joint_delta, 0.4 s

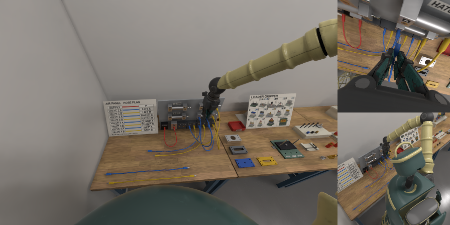R joints 139 26 25 115 -59 -40 41, 695 -186 286, 10 3 -99, 18 -98 -1, 12. Torso joints 757. Head 6 43. Camera 134 6 811, 73 7 -68, 10 -100 0

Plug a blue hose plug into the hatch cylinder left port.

R485493507473508496491488 E499500
